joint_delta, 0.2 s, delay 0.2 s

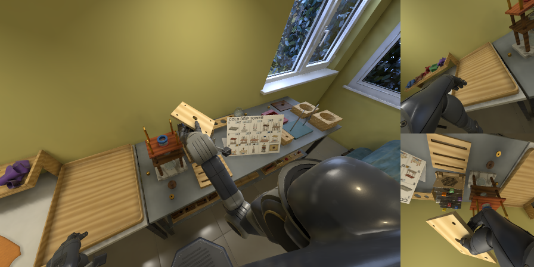R joints -2 16 -18 125 -22 -88 -131, 507 -205 464, 89 -45 3, 20 34 -92, 4, tips 15 34 125, 21 54 125, 6 53 126, -12 54 120, -27 50 109. L joints 69 -40 -16 133 21 -62 -48, 298 297 254, 12 4 -99, -95 -28 -13, 96, tips 15 12 123, 21 -106 124, 4 -106 125, -13 -107 122, -28 -104 102. Torso joints 760. Base. Head -26 46. Camera 105 -35 863, 63 -30 -72, -44 -90 0

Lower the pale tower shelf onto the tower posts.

R515508450354567695291496t498522492i500489496m499488493r500500500l499500500 B500500500
